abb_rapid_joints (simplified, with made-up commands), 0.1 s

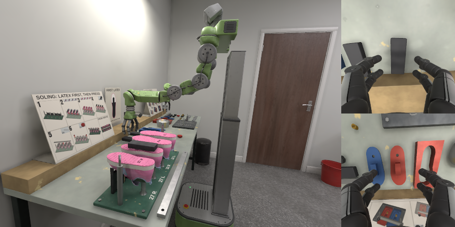R joints 32 11 42 45 42 -122 -79, 505 -459 929, 0 0 -100, 2 100 0, 90, tips 19 -53 147, 18 53 147, -18 53 147, -18 -52 147. L joints 8 11 41 38 35 -109 -68, 564 265 875, -1 0 -100, 9 100 0, 71, tips 18 43 146, 18 -44 147, -18 -43 147, -18 43 147. Torso joints 824. Base. Camera 37 1243 1219, 23 -95 -18, -97 -25 5
T_ROB_R: MoveAbsJ [31.7,11.4,41.8,45.2,42.1,-122.0,-78.6], v10, fine, tool0;
T_ROB_R: g_MoveTo 90.1;
T_ROB_R: Set_thumb [18.7,-52.8,146.9];
T_ROB_R: Set_index [18.4,53.3,146.9];
T_ROB_R: Set_middle [-18.4,52.8,146.9];
T_ROB_R: Set_ring [-18.4,-52.1,146.9];
T_ROB_L: MoveAbsJ [8.1,10.6,40.8,37.9,35.1,-109.2,-67.9], v10, fine, tool0;
T_ROB_L: g_MoveTo 71.2;
T_ROB_L: Set_thumb [18.3,42.9,146.5];
T_ROB_L: Set_index [18.4,-44.3,146.8];
T_ROB_L: Set_middle [-18.4,-43.5,146.7];
T_ROB_L: Set_ring [-18.4,43.4,146.7];
Set_torso [823.7];
Set_base [0.0,0.0,0.0];

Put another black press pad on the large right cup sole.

T_ROB_R: MoveAbsJ [31.7,11.4,41.8,45.3,42.1,-122.0,-78.6], v10, fine, tool0;
T_ROB_R: g_MoveTo 90.0;
T_ROB_R: Set_thumb [18.7,-53.0,146.9];
T_ROB_R: Set_index [18.4,53.0,146.9];
T_ROB_R: Set_middle [-18.4,52.6,146.9];
T_ROB_R: Set_ring [-18.4,-52.4,146.8];
T_ROB_L: MoveAbsJ [8.0,13.9,33.4,35.9,30.8,-100.2,-72.1], v300, fine, tool0;
T_ROB_L: g_MoveTo 63.0;
T_ROB_L: Set_thumb [18.3,38.9,146.5];
T_ROB_L: Set_index [18.4,-39.3,146.8];
T_ROB_L: Set_middle [-18.4,-38.5,146.7];
T_ROB_L: Set_ring [-18.4,38.4,146.7];
Set_base [0.0,-0.1,0.0];
